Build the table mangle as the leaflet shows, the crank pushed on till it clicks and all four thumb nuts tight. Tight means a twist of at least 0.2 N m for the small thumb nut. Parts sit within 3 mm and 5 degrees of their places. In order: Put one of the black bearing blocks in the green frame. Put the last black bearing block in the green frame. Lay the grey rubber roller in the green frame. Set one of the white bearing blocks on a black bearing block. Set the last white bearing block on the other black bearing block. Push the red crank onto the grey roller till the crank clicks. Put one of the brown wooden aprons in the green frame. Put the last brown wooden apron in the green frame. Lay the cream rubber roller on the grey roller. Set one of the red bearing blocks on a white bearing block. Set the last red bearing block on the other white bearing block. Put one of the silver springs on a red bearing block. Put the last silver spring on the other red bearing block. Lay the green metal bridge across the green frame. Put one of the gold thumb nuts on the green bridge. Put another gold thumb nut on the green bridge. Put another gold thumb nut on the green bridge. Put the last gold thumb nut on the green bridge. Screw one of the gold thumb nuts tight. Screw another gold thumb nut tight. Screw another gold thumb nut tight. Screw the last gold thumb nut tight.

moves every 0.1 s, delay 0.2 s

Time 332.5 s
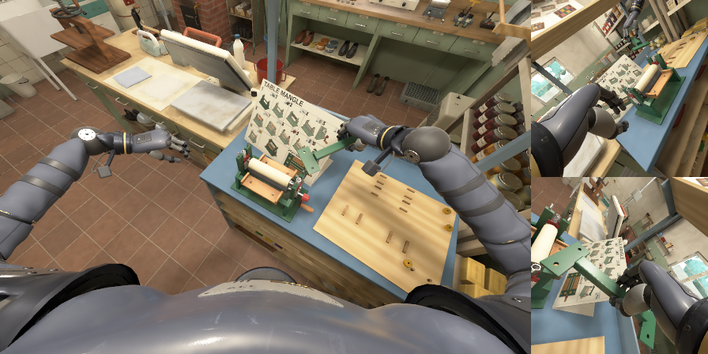C559 R555606349500593537437471572017t518532624i520565626m504563625r487561621l473558609e620591257 L428623346541590515415543469020t515470625i524436626m507436626r490460566l478461559e369586258

R461482483501472493500
R462484482500473493500
R462486484499473493500
R465491488499472493500
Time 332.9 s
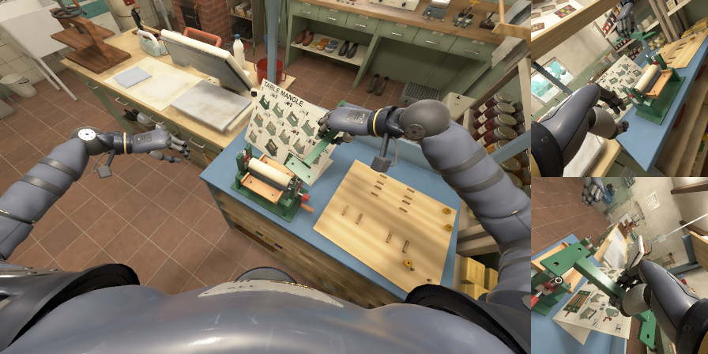C559 R538598343495592538410479539017t518532624i520565626m504563625r487561621l473558609e616588270 L428623347541590515415543469020t515470625i524436626m507436626r490460566l478461559e369587259

R468495491498472494500
R471500496496472494500
R473504500495473494500
R476508503494473494500
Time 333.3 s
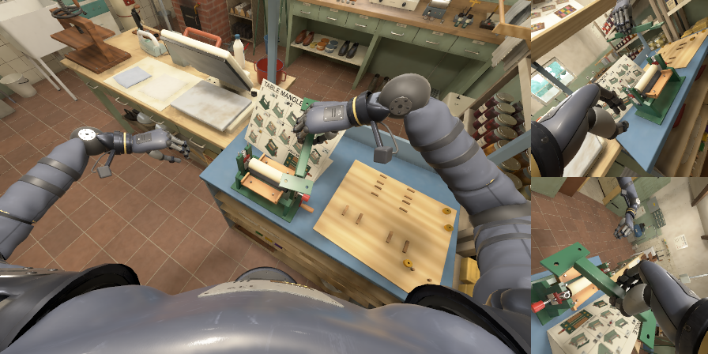C559 R523595338490594532400490498017t518532624i520565626m504563625r487561621l473558609e606586285 L428623347541590515415543469020t515470625i524436626m507436626r490460566l478461559e369587259

R478511506494473494500
R479514509494473494500
R481517511493473494500
R482519512492474493500
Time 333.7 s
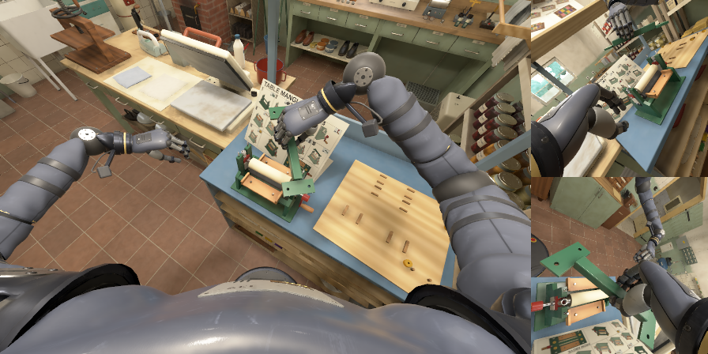C559 R512600340488597519409498458017t518532624i520565626m504563625r487561621l473558609e591584299 L428623346541590515415543469020t515470625i524436626m507436626r490460566l478461559e369586259

R482520513493474493500
R482520514493473494500e450477524
R483521513492474494500e448468523
R486523512494478494500e449471516
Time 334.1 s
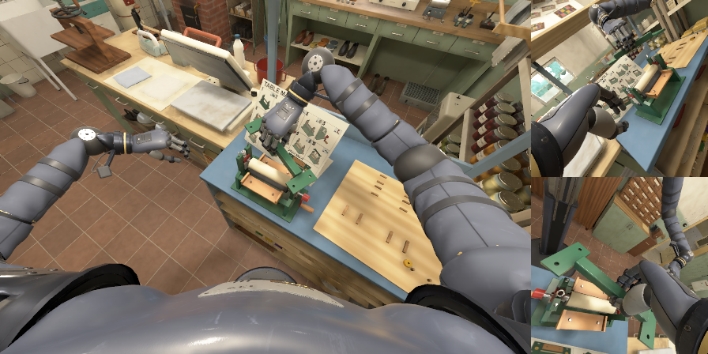C559 R504610345493600503434498425017t518532624i520565626m504563625r487561621l473558609e569577310 L428623346541590515415543469020t515470625i524436626m507436626r490460566l478461559e369586259

R490525509496484495500e452481509
R495522505498491498500e470490503
R500517501e490496501
R502509500
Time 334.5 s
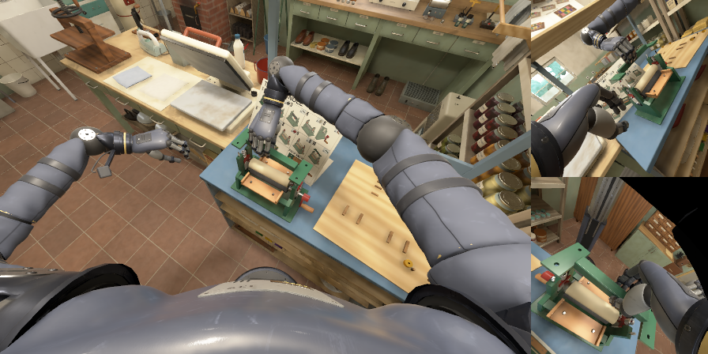C559 R499621349502600493459494409017t518532624i520565626m504563625r487561621l473558609e551569315 L428623346541590515415543469020t515470625i524436626m507436626r490460566l478461559e369587258

hold
hold
hold
R499498499500500499500
